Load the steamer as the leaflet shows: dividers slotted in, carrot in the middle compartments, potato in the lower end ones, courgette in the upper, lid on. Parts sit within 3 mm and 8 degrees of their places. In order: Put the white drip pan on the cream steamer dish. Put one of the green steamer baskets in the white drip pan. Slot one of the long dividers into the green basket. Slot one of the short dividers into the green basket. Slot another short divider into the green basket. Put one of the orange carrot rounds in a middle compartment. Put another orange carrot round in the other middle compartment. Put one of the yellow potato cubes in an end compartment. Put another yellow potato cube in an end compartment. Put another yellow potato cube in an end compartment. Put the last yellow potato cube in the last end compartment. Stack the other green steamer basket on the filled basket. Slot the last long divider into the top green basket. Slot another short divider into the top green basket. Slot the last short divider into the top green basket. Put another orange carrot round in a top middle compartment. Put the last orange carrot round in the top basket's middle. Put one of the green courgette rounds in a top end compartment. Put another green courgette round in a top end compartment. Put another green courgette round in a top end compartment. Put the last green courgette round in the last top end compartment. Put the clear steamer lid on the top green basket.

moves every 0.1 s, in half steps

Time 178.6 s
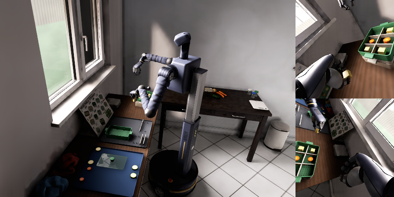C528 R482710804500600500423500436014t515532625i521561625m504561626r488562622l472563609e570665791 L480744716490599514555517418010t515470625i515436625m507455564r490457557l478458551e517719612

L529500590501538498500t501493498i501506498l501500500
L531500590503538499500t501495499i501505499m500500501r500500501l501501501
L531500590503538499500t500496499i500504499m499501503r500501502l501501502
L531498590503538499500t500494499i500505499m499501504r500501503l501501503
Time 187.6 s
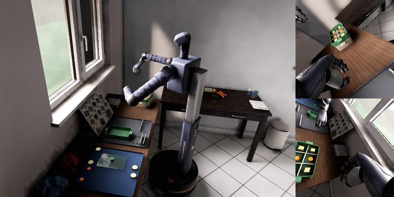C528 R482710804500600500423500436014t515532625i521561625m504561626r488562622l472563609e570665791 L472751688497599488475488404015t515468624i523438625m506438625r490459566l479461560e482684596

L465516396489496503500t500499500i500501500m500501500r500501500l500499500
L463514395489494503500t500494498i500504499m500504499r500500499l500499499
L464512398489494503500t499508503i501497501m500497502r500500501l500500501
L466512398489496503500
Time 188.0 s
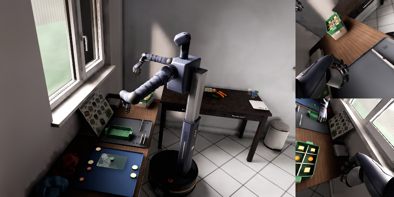C528 R482710804500600500423500436014t515532625i521561625m504561626r488562622l472563609e570665791 L464754664495598480479480404005t516462623i523442625m506441624r490460565l478460559e485673583

L467514396489496503500
L468516394489496503500
L466518398489496503500t500501500i500499500
L468518407489496501500
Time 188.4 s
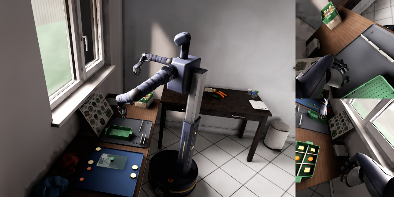C528 R482710804500600500423500436014t515532625i521561625m504561626r488562622l472563609e570665791 L458757644494596473482472406013t515467625i524440625m506439625r490459566l478461559e488663576

L478520434492496499500
L490520461496498501500
L497514482
hold
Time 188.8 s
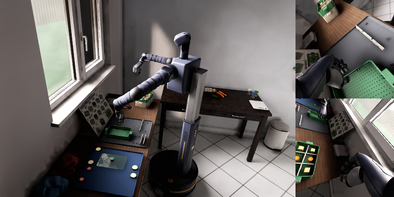C528 R482710804500600500423500436014t515532625i521561625m504561626r488562622l472563609e570665791 L454762631495595468484468407013t515467625i524439625m506439625r490459566l478461559e489661574

L502502501
hold
L500500500
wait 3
Lt500502500i500498501m500501499
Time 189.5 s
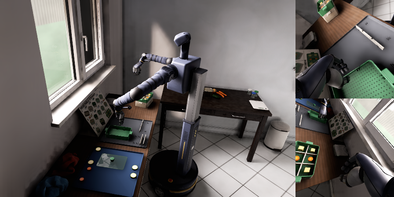C528 R482710804500600500423500436014t515532625i521561625m504561626r488562622l472563609e570665791 L454762631494595468484468407013t515467625i524439625m506439625r490459566l478461559e489661574

Lt499511502i499487503m499507494
Lt499526502i498471502m499518476
Lt500536500i496463499m499517460
Lt501535497i493468496m501510461
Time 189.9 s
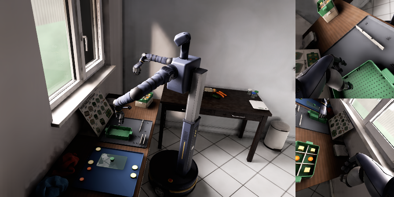C528 R482710804500600500423500436014t515532625i521561625m504561626r488562622l472563609e570665791 L454762631494595468484468407049t514496627i521406627m505458594r490459566l478461559e489661574

Lm501500474
Li495493497m501499488
hold
Li499498499m500500498
Lm500500499
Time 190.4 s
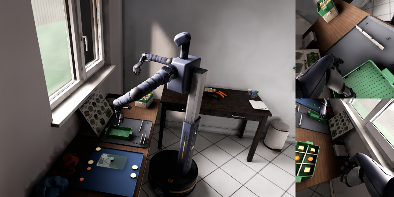C528 R482710804500600500423500436014t515532625i521561625m504561626r488562622l472563609e570665791 L454762631494595468484468407070t515512623i515398625m506457575r490459566l478461559e489661574

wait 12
L503500505500498500500t500498500i500501500
L509496530503490499500t500491501i500505500
L518490561506482500500i500504500
L525486582510476501500t500492501
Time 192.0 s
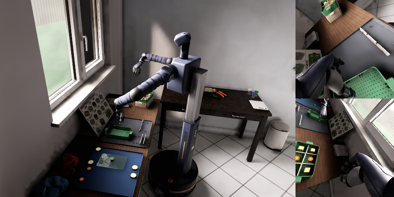C528 R482710804500600500423500436014t515532625i521561625m504561626r488562622l472563609e570665791 L456761637497595470491470405059t515505624i515405627m506457575r490459566l478461559e488663575

L532484595513472500500t500493500
L532482601513470500500t500494500i500496498e492528518
L532482599513470500500t500495500i500492498
L533484597512470502500t500494500i500491498
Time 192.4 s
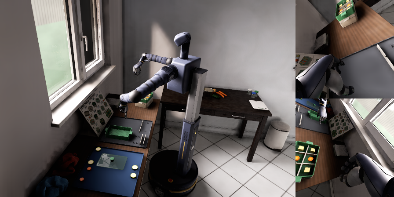C528 R482710804500600500423500436014t515532625i521561625m504561626r488562622l472563609e570665791 L463757659502598479512479403052t515498624i515406627m506457575r490459566l478461559e487669579

L533486597512468502500t500494500
L531484597512468502500
L534484595511470504500t500495500
L533482597511470506500t500495500
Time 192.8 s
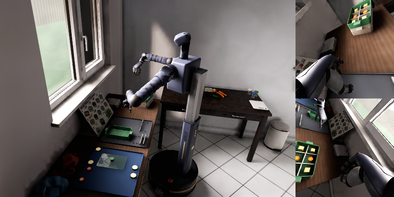C528 R482710804500600500423500436014t515532625i521561625m504561626r488562622l472563609e570665791 L469754678504599487532486406050t516492624i515398625m506457575r490459566l478461559e487683587

L535484598511470506500
L533482597511470506500t500496500
L533482597511470506500
L533480597510470508500t500497500
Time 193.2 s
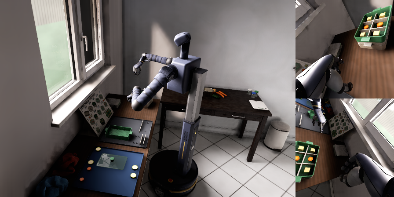C528 R482710804500600500423500436014t515532625i521561625m504561626r488562622l472563609e570665791 L477750703502600497555496417045t516487624i515398625m506457575r490459566l478461559e491700603

L533482597509470509500
L533484597509470509500t500498500
L534486600508470509500t500498500e537546611
L532486599508470509500e537534616
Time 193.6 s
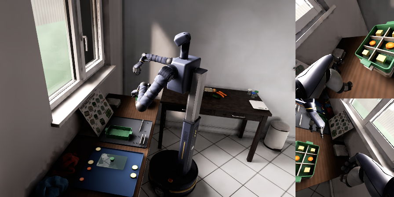C528 R482710804500600500423500436014t515532625i521561625m504561626r488562622l472563609e570665791 L484747725496600504573505432043t516485624i515398625m506457575r490459566l478461559e499713627

L532488599507470511500i500505501e544526616
L532496599507470511500t500487498i500518503m500500497r500500498l501500498e550518616
L532502599507470511500t500498500i500505500m500500499r500500501l501500500e553506614
L532508595507472511500t500499500i500502499r500500501e553496608
